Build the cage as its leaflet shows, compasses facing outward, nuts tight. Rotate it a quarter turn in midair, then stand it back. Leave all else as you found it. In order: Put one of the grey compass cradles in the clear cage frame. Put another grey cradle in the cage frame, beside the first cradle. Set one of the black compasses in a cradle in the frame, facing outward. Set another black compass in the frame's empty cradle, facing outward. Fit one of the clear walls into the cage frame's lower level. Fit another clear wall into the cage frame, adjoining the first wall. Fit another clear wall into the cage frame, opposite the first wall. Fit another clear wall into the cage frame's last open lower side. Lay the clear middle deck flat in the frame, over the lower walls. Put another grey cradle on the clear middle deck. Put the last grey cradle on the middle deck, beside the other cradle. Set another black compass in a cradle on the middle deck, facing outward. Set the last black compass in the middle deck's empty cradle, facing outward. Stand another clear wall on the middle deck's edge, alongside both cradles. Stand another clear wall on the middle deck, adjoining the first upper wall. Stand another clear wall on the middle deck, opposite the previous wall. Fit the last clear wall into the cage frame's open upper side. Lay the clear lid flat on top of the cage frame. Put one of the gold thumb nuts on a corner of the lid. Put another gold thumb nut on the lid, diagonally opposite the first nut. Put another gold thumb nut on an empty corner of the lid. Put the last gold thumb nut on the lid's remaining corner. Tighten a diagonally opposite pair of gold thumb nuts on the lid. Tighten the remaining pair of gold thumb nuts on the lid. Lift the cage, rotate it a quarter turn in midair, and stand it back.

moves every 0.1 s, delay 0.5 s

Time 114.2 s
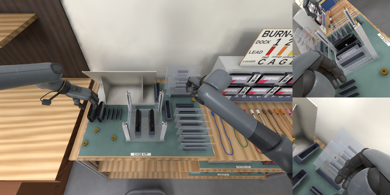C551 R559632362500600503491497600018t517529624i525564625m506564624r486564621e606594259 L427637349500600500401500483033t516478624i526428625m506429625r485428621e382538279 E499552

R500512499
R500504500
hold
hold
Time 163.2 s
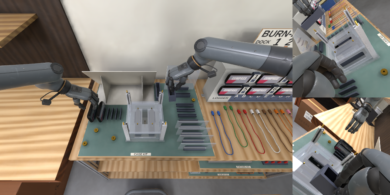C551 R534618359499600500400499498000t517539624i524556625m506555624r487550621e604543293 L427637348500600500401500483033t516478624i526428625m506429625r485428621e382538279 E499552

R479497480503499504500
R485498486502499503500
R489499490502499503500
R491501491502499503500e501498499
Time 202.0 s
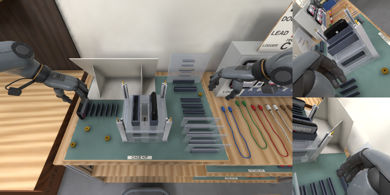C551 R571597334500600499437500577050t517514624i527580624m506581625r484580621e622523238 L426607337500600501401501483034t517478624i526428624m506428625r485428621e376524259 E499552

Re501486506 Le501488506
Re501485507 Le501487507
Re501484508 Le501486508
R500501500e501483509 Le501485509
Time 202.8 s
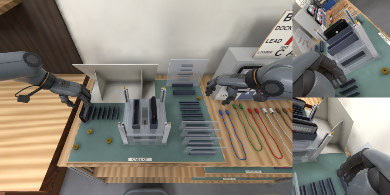C551 R572606334500600499437500577050t517514624i527580624m506581625r484580621e623525241 L426617337500600501401501483034t517478624i526428624m506428625r485428621e377527262 E499552

Re500487509 L500500499e502488508
Re500489508 Le502490507
Re500490507 L500499500e501491506
R500499500e500492506 Le501493505
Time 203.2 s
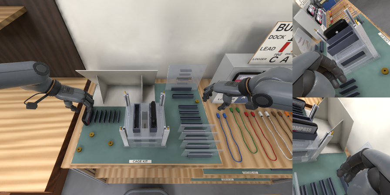C551 R572616334500600499437500577050t517514624i527580624m506581625r484580621e623527245 L426626337500600501402501483034t517478624i526428624m506428625r485428621e377530266 E499552

R500499500e500494504 L500499500
Re500498503
hold
hold
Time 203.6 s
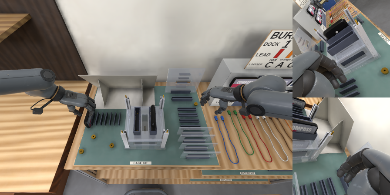C551 R572623334500600499437500577050t517514624i527580624m506581625r484580621e623528249 L426634337500600501402501483034t517478624i526428624m506428625r485428621e378533270 E499552

hold
hold
Le498504497
Le496509494
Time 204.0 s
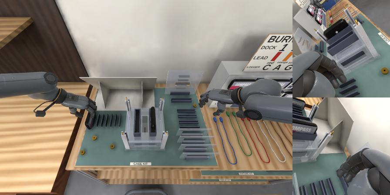C551 R572627334500600499437500577050t517514624i527580624m506581625r484580621e623529251 L426638337500600501402501483034t517478624i526428624m506428625r485428621e379534272 E499552

Le494512490
L500499499e494514490
Le495513491
L501500500e495515490
Le495516490
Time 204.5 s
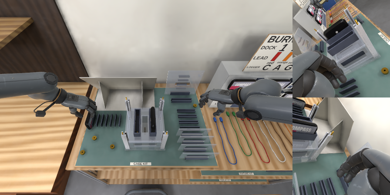C551 R572627334500600499437500577050t517514624i527580624m506581625r484580621e623529251 L426637337500600501401501483034t517478624i526428624m506428625r485428621e378534271 E499552

Le496515491
Re500501500 Le497517492
Le498518491
Le498518491
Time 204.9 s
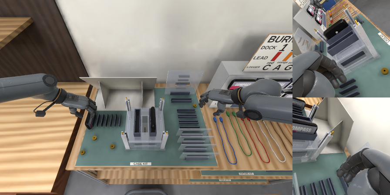C551 R572627334500600499437500577050t517514624i527580624m506581625r484580621e623529251 L426637337500600501401500483034t517478624i526428624m506428625r485428621e376540267 E499552

Le498521489
L501500500e499523489
Le500524489
L500500501e502526491
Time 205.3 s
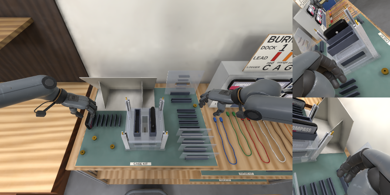C551 R572627334500600499437500577050t517514624i527580624m506581625r484580621e623529251 L426637337500600501401500483034t517478624i526428624m506428625r485428621e374547263 E499552

Le503528489
Le505529490
hold
hold
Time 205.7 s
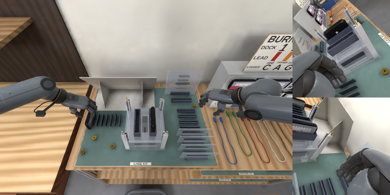C551 R572626334500600499437500577050t517514624i527580624m506581625r484580621e623529251 L426637337500600501401500483034t517478624i526428624m506428625r485428621e373556259 E499552

hold
L500501501500496499500
L498502502500491499500
L497503503500486498500
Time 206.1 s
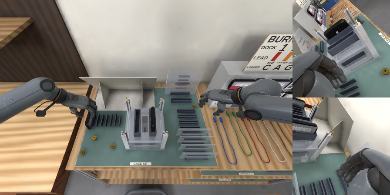C551 R572627334500600499437500577050t517514624i527580624m506581625r484580621e623529251 L426637337500600501401500483034t517478624i526428624m506428625r485428621e375568254 E499552

L496505503501481498500
L495506505501476498500
L495507506500473497500
L495508506500472497500
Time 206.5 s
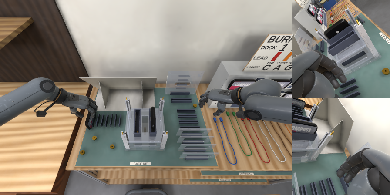C551 R572627334500600499437500577050t517514624i527580624m506581625r484580621e623529251 L426637337500600501402501481034t517478624i526428624m506428625r485428621e375569254 E499552

L495508506501471497500
L495507507501470497500e501510483
L495507506501470497500e506525480
L496508506501471497500e513538478
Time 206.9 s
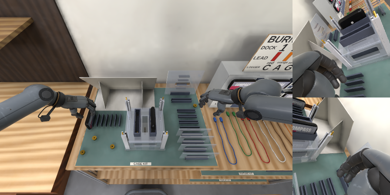C551 R572627334500600499437500577050t517514624i527580624m506581625r484580621e623529251 L425640339503600502411503454034t517478624i526428624m506428625r485428621e374568249 E499552

L496508507501471497500
L495508507501470497500
L495508507501469498500
L495507507501470498500
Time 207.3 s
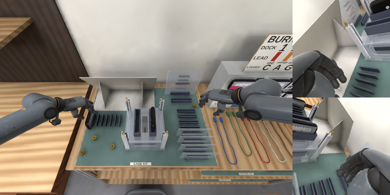C551 R572627334500600499437500577050t517514624i527580624m506581625r484580621e623529251 L422643342507600504439507421034t517478624i526428624m506428625r485428621e373568243 E499552

L495508507501470498500
L495508507500470498500
L495508507500470497500
L495508507500470497500
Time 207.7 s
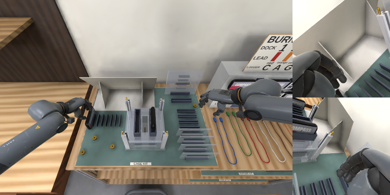C551 R572627334500600499437500577050t517514624i527580624m506581625r484580621e623529251 L421646345510599508479510403034t517478624i526428624m506428625r485428621e381586234 E499552

L496508507500470498500e533522511
L496508507500471498500
L496508507500471498500
L495508506500470497500
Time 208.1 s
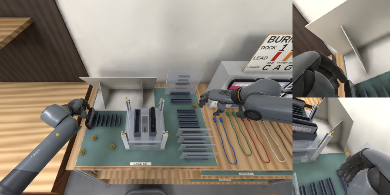C551 R572627334500600499437500577050t517514624i527580624m506581625r484580621e623529251 L418649348509599513524510403034t517478624i526428624m506428625r485428621e396604231 E499552

L496508507500470497500
L496508507500471498500e526507525
L496507506500472498500e522504526
L497506505500476498500
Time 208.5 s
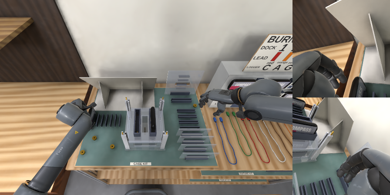C551 R572627334500600499437500577050t517514624i527580624m506581625r484580621e623529251 L416653351507598517564509423034t517478624i526428624m506428625r485428621e410614235 E499552

L498505505500481498500
L498504503500486499500e507498516
L499502502500490499500e501498512
L499501501
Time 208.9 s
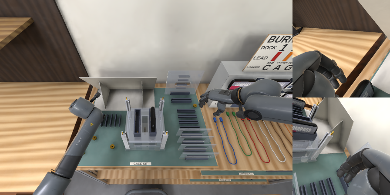C551 R572627334500600499437500577050t517514624i527580624m506581625r484580621e623529251 L413656354504598520591505458034t517478624i526428624m506428625r485428621e423618244 E499552

L500500500499499500500
hold
L500500500500500500500
L500502500
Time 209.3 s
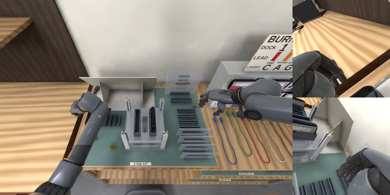C551 R572627334500600499437500577050t517514624i527580624m506581625r484580621e623529251 L412659355501598521599502487034t517478624i526428624m506428625r485428621e429618252 E499552

L500509500
L501517500
L501522500
L500523500
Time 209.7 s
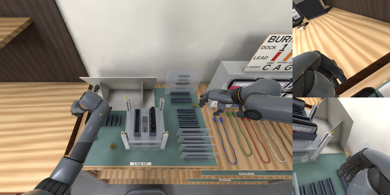C551 R572626334500600499437500577050t517514624i527580624m506581625r484580621e623529251 L412659356500598521600502492034t517478624i526428624m506428625r485428621e429618254 E499552

L500521499
L500517499
L500510500
hold
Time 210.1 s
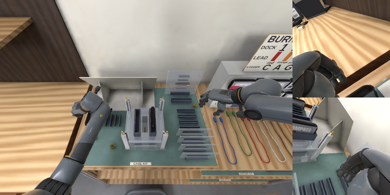C551 R572626334500600499437500577050t517514624i527580624m506581625r484580621e623529251 L412663356500598521600502492034t517478624i526428624m506428625r485428621e430618254 E499552

L500500500
Lt500497500i500502500m500503500r500504500
Lt500494500i500504500m500505500r501506500
Lm500505500
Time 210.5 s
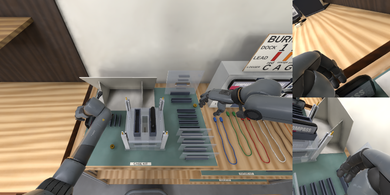C551 R572626334500600499437500577050t517514624i527580624m506581625r484580621e623529251 L412672356500598521600502492034t517478624i526428624m506428625r485428621e431618254 E499552

Lt500495500i500504500m500505500r501506500
Lt500496500i500504500m500505500r501506500
Lt500496500i500504500m500505500r501506500
Lt500501500i500504500m500506500r501506500
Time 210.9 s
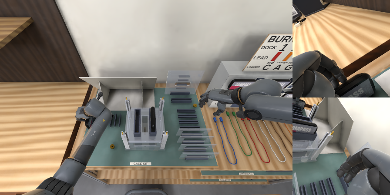C551 R572626334500600499437500577050t517514624i527580624m506581625r484580621e623529251 L412673356500598521600502492031t517477624i526429624m506430625r485431621e431618254 E499552

Li500504500m500500499r500501499
Lt500499499i500504500m500499499
Lt500496499i500499500m500502499r500502499
Lt501488497i500504498m500505499r500501500
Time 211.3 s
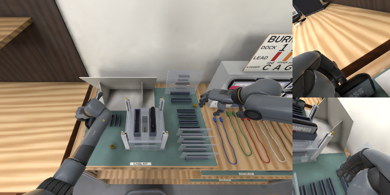C551 R572626334500600499437500577050t517514624i527580624m506581625r484580621e623529251 L412673356500598521600502492019t517471624i525434624m506436625r486438622e431618254 E499552

Lt502481495i499509497m500507499r500502499
Lt502476492i499512496m500508497r500504499
hold
Lt502478493
hold
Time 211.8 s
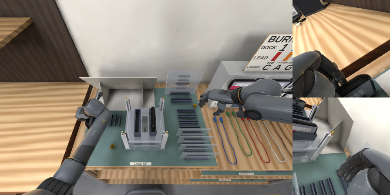C551 R572626334500600499437500577050t517514624i527580624m506581625r484580621e623529251 L412673356500598521600502492019t517473624i525437625m506438624r486440621e431618254 E499552

Lr500504498
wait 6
L501488499
L503476499500502500500
L511466498500509500500e493500491
L520461496500516500500e490500486
L526459494500521500500e490500484
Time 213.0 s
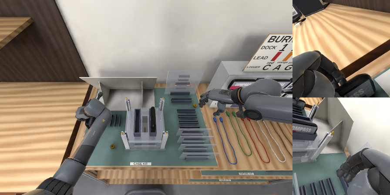C551 R572626334500600499437500577050t517514624i527580624m506581625r484580621e623529251 L412673356500598521600502492015t517470623i525438624m506439625r486440621e431618254 E499552

L528462494500523500500e489500485
L528464494500524500500
L529465495500525500500
L529464495500525500500
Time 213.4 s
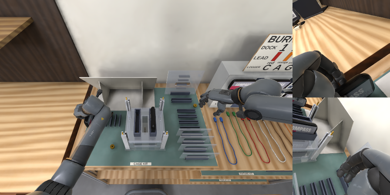C551 R572627334500600499437500577050t517514624i527580624m506581625r484580621e623529251 L414664355501598521599502486016t517471624i525438624m506439624r486441621e430618251 E499552

L528464495500525500500
L529465494499525499500
L529465494499525500500e487495507
L529465495500525500500e487494511
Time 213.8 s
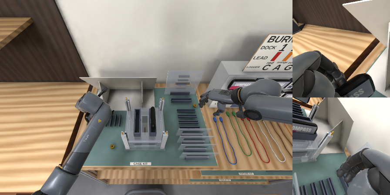C551 R572627334500600499437500577050t517514624i527580624m506581625r484580621e623529251 L426648353508598520589502454015t517470624i525438624m506439624r486441621e425619245 E499552

L529465496500525499500e490494514
L528468496500525499500
L526471496500525500500
L524476495500525500500
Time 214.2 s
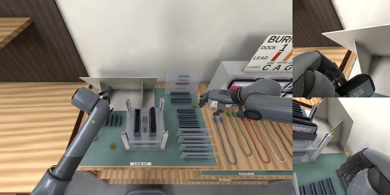C551 R572627334500600499437500577050t517514624i527580624m506581625r484580621e623529251 L439632350514598515565502424015t517470624i525438624m506439624r486441621e420617244 E499552

L523480495500524500500
L522485496500524499500
L520488496500525499500
L518492496500525500500
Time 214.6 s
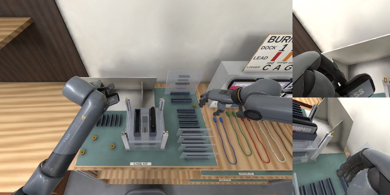C551 R572627334500600499437500577050t517514624i527580624m506581625r484580621e623529251 L452618348519598509533502406015t517470624i525438624m506439624r486441621e416615249 E499552

L517496496500524500500m500508497r500502499
L516501495499525499500
L515504495500525499500
L513507496500524500500
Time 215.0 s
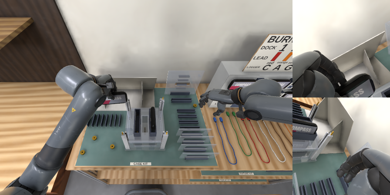C551 R572627334500600499437500577050t517514624i527580624m506581625r484580621e623529251 L463610345520598501496502400015t517470624i525438624m506439624r486441621e413612255 E499552

L512511496500524500500
L511512496500524499500
L511513495500524500500
L511513495500525500500
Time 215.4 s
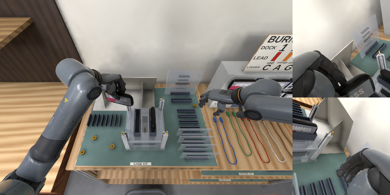C551 R572627334500600499437500577050t517514624i527580624m506581625r484580621e623529251 L471608343519598493459502409015t517470624i525438624m506439625r486440621e411610260 E499552

L512514495500525500500
L512514495500525500500
L512513495500524500500
L512514494500524500500
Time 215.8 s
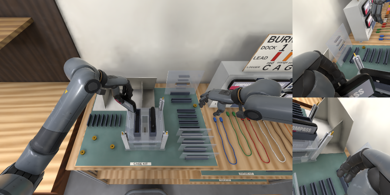C551 R572627334500600499437500577050t517514624i527580624m506581625r484580621e623529251 L476612341516598487429502430015t517470624i525438624m506439625r486440621e410608264 E499552

L511515494500524500500m500509496
L510517495500522500500
L509519496500518500500
L505521497500511500500
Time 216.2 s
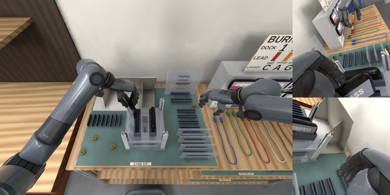C551 R572627334500600499437500577050t517514624i527580624m506581625r484580621e623529251 L481619339509598482408502462015t517470624i525438624m506439625r486440621e410605270 E499552

L502520499500504500500
L500512499500501500500
hold
hold
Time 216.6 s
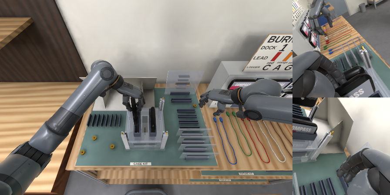C551 R572627334500600499437500577050t517514624i527580624m506581625r484580621e623529251 L486626336503598480400502496015t517470624i525438624m506439624r486440621e414603277 E499552

hold
L500504501500500502500
L500509501501501503500
L501511501501501503500
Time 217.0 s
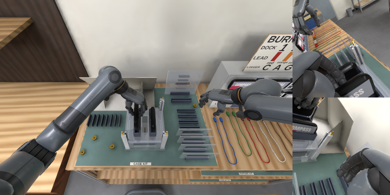C551 R572627334500600499437500577050t517514624i527580624m506581625r484580621e623529251 L487634335500598480400502507015t517470624i525438624m506439624r486440620e416603277 E499552

L501512500
L500513500e504505496
L500514499
L500513499
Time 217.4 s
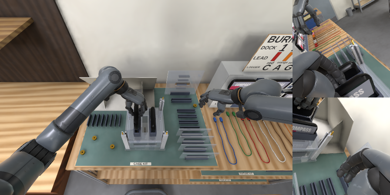C551 R572627334500600499437500577050t517514624i527580624m506581625r484580621e623529251 L487635336499598480400501507015t517470624i525438624m506439624r486440620e416603278 E499552

L499513500
L500507500
L500502500
hold
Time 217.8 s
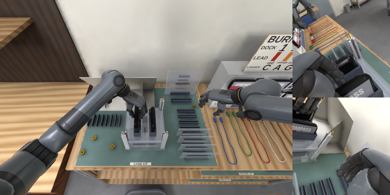C551 R572627334500600499437500577050t517514624i527580624m506581625r484580621e623529251 L487640336497598480400498508015t517470624i525438624m506439624r486440620e417604277 E499552

hold
L500503500t502484495i499508498m500507497r500501500
Lt500494499i500503499m500502499
Lt500501500i500499500m500499500r500499500
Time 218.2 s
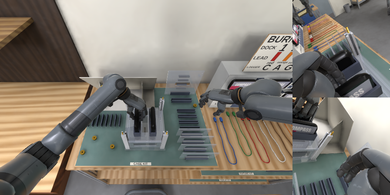C551 R572627334500600499437500577050t517514624i527580624m506581625r484580621e623529251 L487645336497598481400498508015t517471624i525438624m506439624r486440620e418605277 E499552

Lt500501500
Lt500501500i500498500m500498500r500497500
Lt500501500i500497500m500497500r500497500
Lt500505500i501494500m500492500r499492500
Lt500506499i501493500m500492500r499491500
Lt500504499i500496500
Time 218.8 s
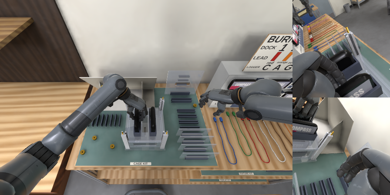C551 R572627334500600499437500577050t517514624i527580624m506581625r484580621e623529251 L487645336497598481400498508018t517473624i525437624m506438624r486440621e418605277 E499552

Lt500501500i500498500
hold
hold
hold
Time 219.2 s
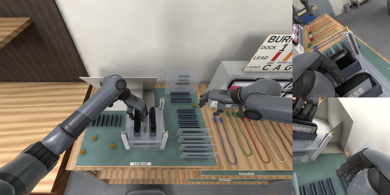C551 R572627334500600499437500577050t517514624i527580624m506581625r484580621e623529251 L487645336497598481400498508027t517476624i525432624m506432624r486434621e418605276 E499552

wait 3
R500500501 L500500501
R500500502 L500500503 B498500500
R500499505 L500500505 B495500500
R499499506 L500499506 B493500500
R499499507 L500499507 B491500500
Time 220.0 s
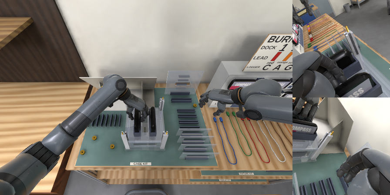C551 R572627334500600499437500577050t517514624i527580624m506581625r484580621e623529251 L487645336497598481400498508033t517478624i526429624m506429624r485429621e418605276 E499552

R500499510 L500500509 B489500500
R500499512 L500499512 B487500500
R500500514 L499500514 B486500500
R500500514 L499500514 B486500500
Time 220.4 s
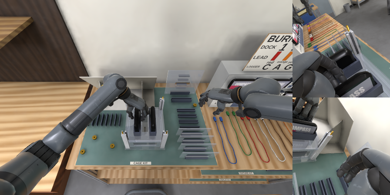C551 R572627335500600499437501577050t517514624i527580624m506581625r484580621e623529252 L487646337497598480400498508033t517478624i526429624m506429624r485429621e418605277 E499552

R500499515 L500500515 B485500500
R499499515 L500499515 B485500500
R500500515e496500513 L500500514 B485500500
R500500514 L500500514 B485500500
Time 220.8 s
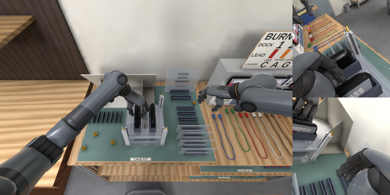C551 R572626340500600499437500577050t517514624i527580624m506581625r484580621e623531256 L487645342497598480400498508033t517478624i526429624m506429624r485429621e420603281 E499552

R499499513 L500500513 B486500500
R499499512 L500500512 B488500500
R500500510500500500500 L500500510 B490500500
R500500509 L499500509 B491500500
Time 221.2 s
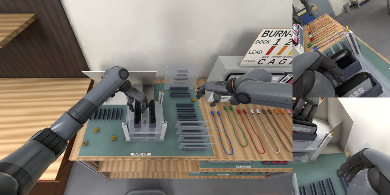C551 R571627347500600499437501577050t517514624i527580624m506581625r484580621e622532262 L487645349497598480400498508033t517478624i526429624m506429624r485429621e423600286 E499552

R500500507 L499500507 B493500500
R500500504 L500500504 B496500500
L500500502 B498500500
hold
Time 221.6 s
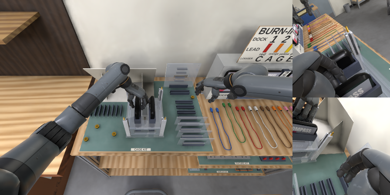C551 R571626353500600499436500577050t517514624i527580624m506581625r484580621e620532267 L487645355497598480400498508033t517478624i526429624m506429624r485429621e426598290 E499552

hold
R499507499500504500500t500502500i500498500m500498500r500498500 L500490500
R497515498500508500500t500504499r500495500 L498479500
R494522496501512500500t500502500m500497500r500498500e504519498 L491471500501499500500
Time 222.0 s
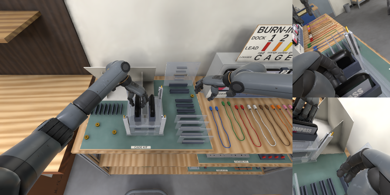C551 R572626355500600499437501577050t517514624i527580624m506581625r484580621e620533268 L487645357497598481400498508033t517478624i526429624m506429624r485429621e428596292 E499552

R492526495501515500500t500504500i500495500m500494500r500495500e506529495 L482469499502498500500
R492528494501516501500t500504500r500495500e505533495 L473479499502497500500
R492528495502516501500t500504500i500495500m500494500r500495500e502533496 L468492499502496500500e489502495
R492529495502517501500t500504500i500495500m500494500r500495500 L473499500502497500500e484502490
